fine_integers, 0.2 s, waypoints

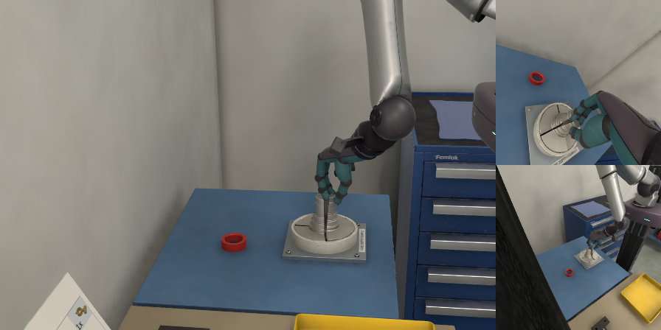R 398 -97 116, 4 -12 -99, 57 -81 13, 8, tips 15 33 124, 24 56 125, 7 57 124, -10 43 56, -22 41 51. Base. Camera 576 1156 690, -1 -93 -37, -100 2 -3
39805,-9680,11621,28707,9091,59,835,1527,3343,12405,2426,5616,12455,675,5740,12384,-986,4322,5602,-2178,4148,5068,0,0,0

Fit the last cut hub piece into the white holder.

39713,-9586,11764,28708,9093,68,1060,1523,3388,12404,2526,5916,12555,697,6010,12578,-1009,4270,5588,-2102,4064,5114,4,-3,-1
